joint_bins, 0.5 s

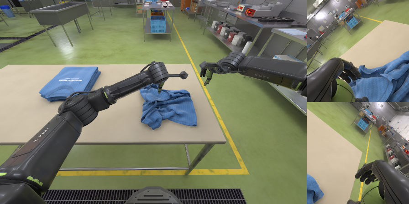R joints 105 47 -114 82 -114 41 -130, 660 -292 945, 18 0 -98, 98 0 18, 51, tips 15 14 124, 21 80 125, 4 80 125, -13 80 122, -28 83 110. L joints 74 7 -70 82 27 -85 65, 608 -34 932, 19 1 -98, -98 0 -19, 47, tips 15 -16 125, 21 -78 125, 4 -78 125, -12 -78 122, -27 -81 109. Torso joints 364. Base. Head 0 46. Camera 105 -2 1334, 69 0 -72, 0 -100 0

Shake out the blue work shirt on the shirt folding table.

128 128 128 128 128 128 128 137 128 128 128 128 128 128 128 128 128 128 128 128 128 128 128 115 123 105 153 67 128 166 105 128 125 128 128 131 128 128 130 128 128 131 128 128 129 128 128 128 128 128 128 128
